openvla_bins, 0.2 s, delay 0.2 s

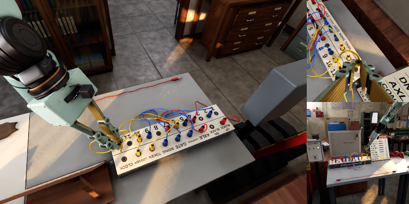R -125 124 518, 43 67 60, -31 74 -60, 13. Base. Camera 700, 5 -62 -79

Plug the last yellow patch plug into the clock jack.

128 128 128 128 128 128 0 128 128 128
